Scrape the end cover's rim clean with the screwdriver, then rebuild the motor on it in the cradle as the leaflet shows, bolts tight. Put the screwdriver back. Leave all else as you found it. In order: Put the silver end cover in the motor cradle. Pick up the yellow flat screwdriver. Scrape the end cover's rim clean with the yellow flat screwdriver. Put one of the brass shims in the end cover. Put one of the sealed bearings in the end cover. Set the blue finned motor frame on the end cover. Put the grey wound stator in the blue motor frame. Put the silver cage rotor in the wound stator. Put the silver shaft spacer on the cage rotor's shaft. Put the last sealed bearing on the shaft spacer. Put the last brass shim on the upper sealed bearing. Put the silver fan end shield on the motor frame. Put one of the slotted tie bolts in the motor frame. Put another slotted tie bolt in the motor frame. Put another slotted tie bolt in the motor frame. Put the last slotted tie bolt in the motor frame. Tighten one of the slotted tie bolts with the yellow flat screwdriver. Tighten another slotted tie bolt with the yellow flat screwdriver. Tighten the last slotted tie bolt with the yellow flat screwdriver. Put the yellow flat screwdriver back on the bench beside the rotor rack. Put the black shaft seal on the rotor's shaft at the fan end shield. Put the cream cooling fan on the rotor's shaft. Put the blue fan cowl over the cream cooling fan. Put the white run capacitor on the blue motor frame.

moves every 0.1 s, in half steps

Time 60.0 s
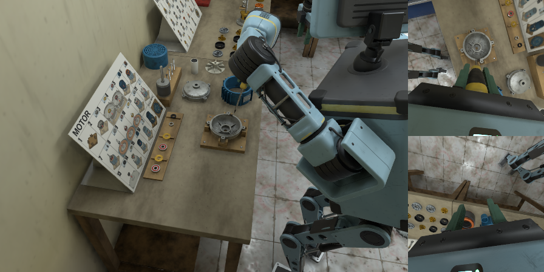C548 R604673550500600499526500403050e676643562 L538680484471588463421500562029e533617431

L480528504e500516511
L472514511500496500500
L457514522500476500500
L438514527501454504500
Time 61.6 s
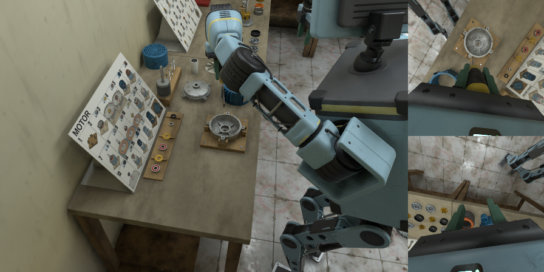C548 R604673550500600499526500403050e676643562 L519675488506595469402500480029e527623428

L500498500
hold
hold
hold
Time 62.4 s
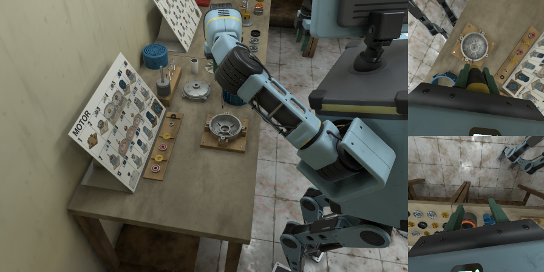C548 R601679544500600500507500400056e673644563 L517671479504596472402499482029e522617417

R468560435500560500500 L480460400512504502500e462464377
R468562435500562500500 L481464393512504502500e470470372
R467562434498562501500 L480474390511504500500e476484365
R467562434498562501500 L478484386511504500500e481500366
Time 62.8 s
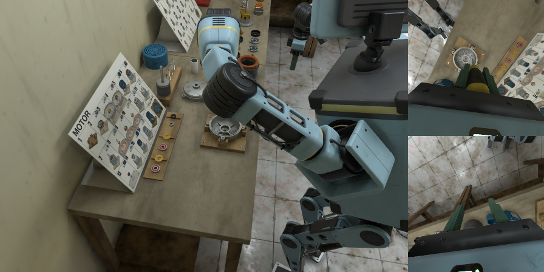C548 R594693529500600500461500408056e662646564 L513663456502598482401499485029e515611388

R468560437500560500500 L478494386512504502500e487512365
R471556443500556500500 L478502386512504502500e496522366
R478544455498544501500 L478506386511504500500e503534367
R485530469498530501500 L478508386511504500500e511546371
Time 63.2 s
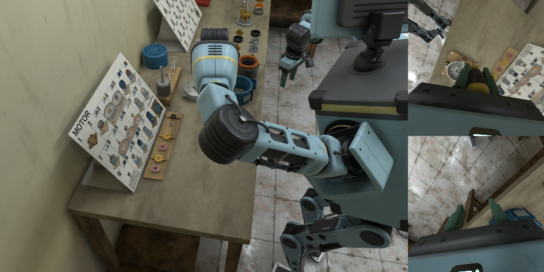C548 R588705516500600500428500431056e649649564 L508663430501600491401500488029e514616358

R493514483501516502500 L481510393511504500500e515558382
L482512402511504500500e517568398
L486508422507502501500
L489508446504502500500
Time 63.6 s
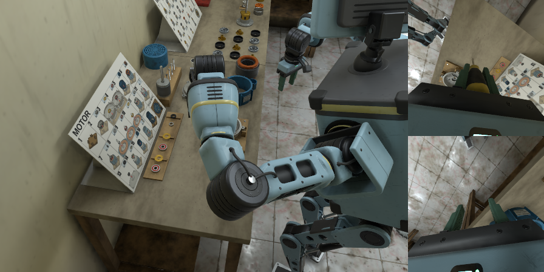C548 R587706514499600500423499436056e647650563 L505665409500600500400500490029e519629335

L496504474
L497502493500500500500
L498500501
hold
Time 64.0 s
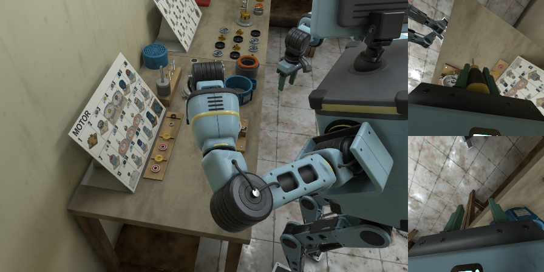C548 R587706514499600500423499436056e647650563 L504666406500600500400500491029e520631332

B500500501
B501500507
B503500517
L500500500 B505500529
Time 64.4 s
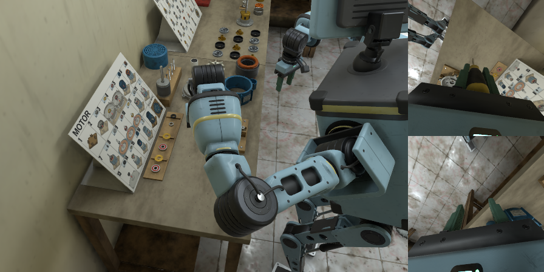C548 R583706513499600500425499433056e643650564 L504666401500600500401500488029e522631330

B507501541
B508501552
B509501560
B510501567
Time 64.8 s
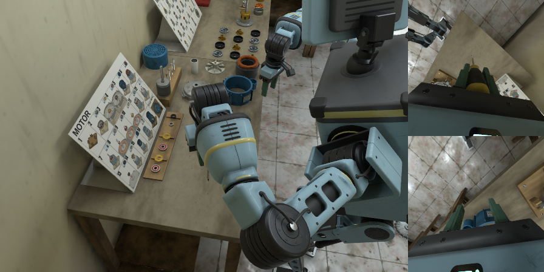C548 R565706505499600500438499422056e618650565 L506666382500600500404500471029e534631315

B511501572
B512501575
B512501575
B512501574
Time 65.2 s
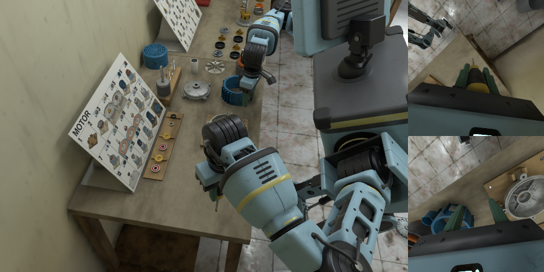C548 R543706489499600500457499410056e581650560 L513666356500600500413500450029e556631298

R500500500 B511501571
B510501566
B509501559
B508501550
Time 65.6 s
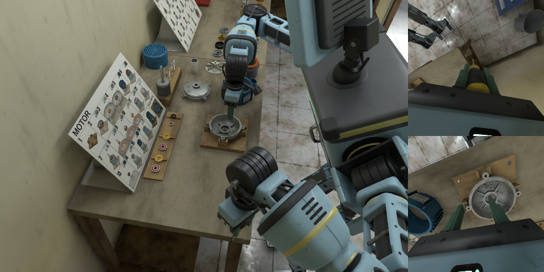C548 R527706472500600500476499403056e550650548 L524666335500600500425500434029e578631286

B506500539
B504500528
B503500516
hold
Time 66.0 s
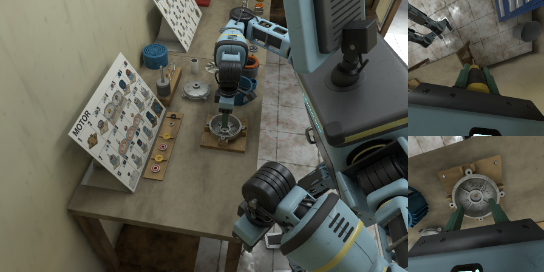C548 R522706465500600500483499402056e537650541 L530666328500600500430500429029e589631283

hold
hold
hold
hold
hold
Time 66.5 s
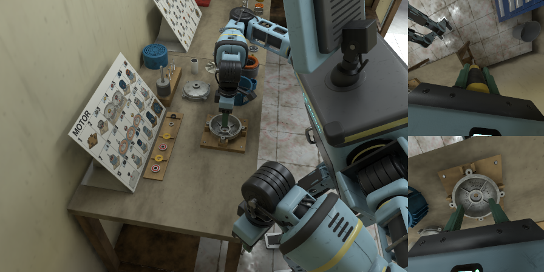C548 R523706465499600499483499402056e537650541 L529666329500600500430500429029e589631283

R500518500
R501536502
R500550500
R500556500
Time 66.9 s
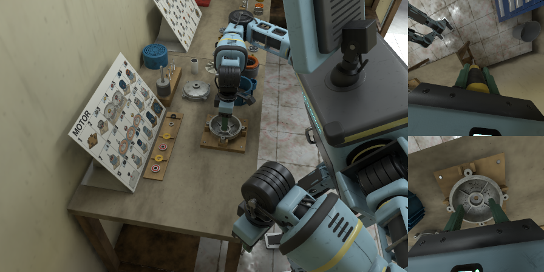C548 R523713465500600500483499402056e536654541 L529666329500600500430500429029e589631283

R500548500
R500534500
R500518500
hold
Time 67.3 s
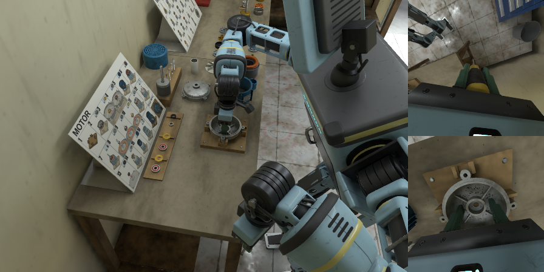C548 R523721465500600500483500402056e536658541 L529666328500600500430500429029e589631283

hold
R500502500500500500460
R500502500500500500460
R500502500500500500460
R498500501500500500460
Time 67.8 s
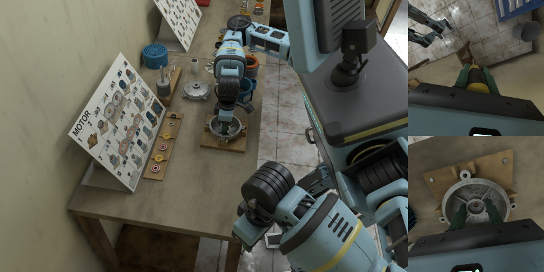C548 R523721465500600500483500402042e536658540 L529666328500600500430500429029e589631283

R498500501500500500490
R498500501500500500490
R500500500500500500490
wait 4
R498492501
R500482500
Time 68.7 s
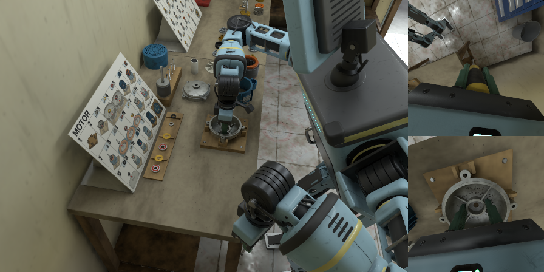C548 R523720465500600500483500402042e536658541 L529666328500600500430500429029e589631283

R501480502
R503486503
R503500503
R500508500
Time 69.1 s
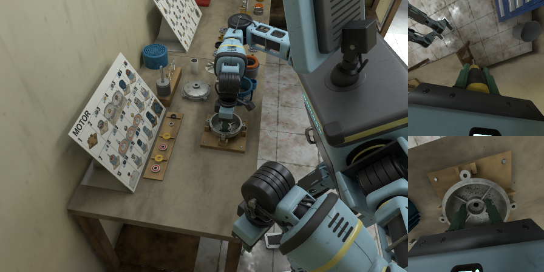C548 R523719466500600500483500402042e537657541 L529666328500600500430500429029e589631283

R500516500
R502520499e499504498
R502514499
hold
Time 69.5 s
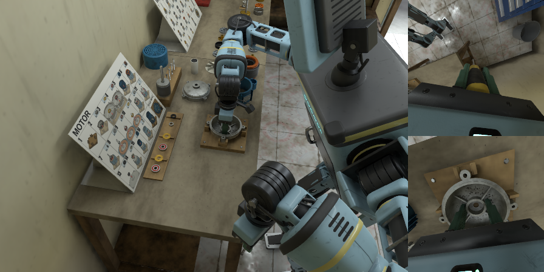C548 R523721466500600500483500402042e537657541 L530666329500600500430500429029e589631283

hold
hold
hold
R500508500500500500514
R500508500500500500508
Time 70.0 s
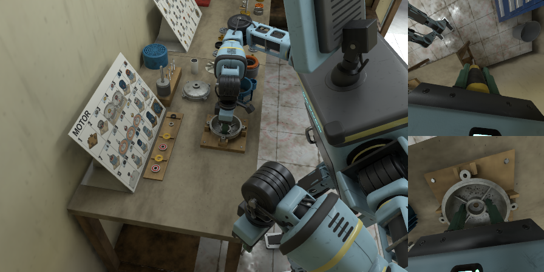C548 R523722466500600500483500402049e537658541 L530666328500600500430500429029e589631283

hold
hold
R500492500
R500468500
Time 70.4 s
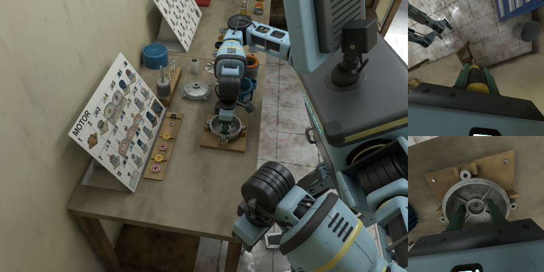C548 R523720466500600500483500402050e537657541 L529666328500600500430500429029e589631283

R493438499
R482416499
R455428494e489464489
R416468489e476480473
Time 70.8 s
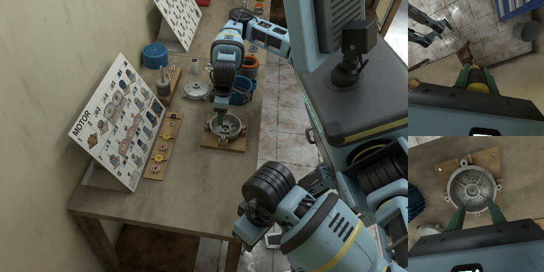C548 R516705465499600500483500401050e536650540 L530666329500600500430500429029e589631283

R391502486e471498464
R385518488e468506457
R386526490e465512451
R386530490e467516449
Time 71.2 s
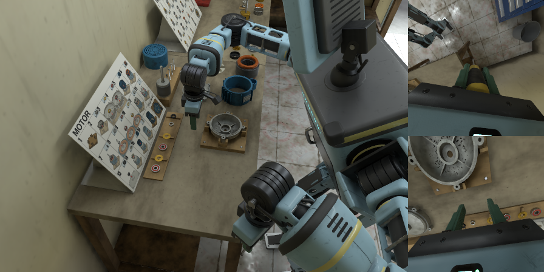C548 R491709462501600500483500402050e529651530 L529666329500600500430500429029e589631283

R387526487e465512441
R394526489e466512436
R411524493
R433516494
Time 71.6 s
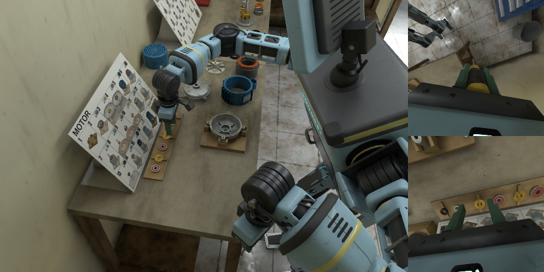C548 R470714459501600500483500402050e522654517 L529666328500600500430500429029e589631283

R460512497
R482506499
hold
hold
hold
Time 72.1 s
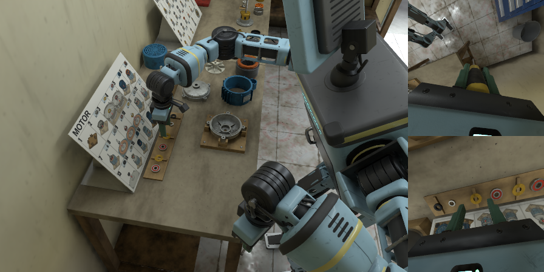C548 R466715459500600500483500401050e520655513 L529666328500600500430500429029e589631283

hold
R500520500500500500492
R500538500
R500544500
